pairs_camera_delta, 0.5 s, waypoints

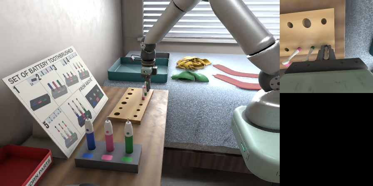R 40 -26 1055, 1 90 43, 24 -42 88, 13. Base. Camera 467, -1 -90 -43

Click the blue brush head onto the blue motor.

position x=-3 y=-40 z=-25 rotation rx=-0.2 ry=+3.1 rz=+1.7 grip=-13 | base forward=+0 left=+0 turn_left=+0.0
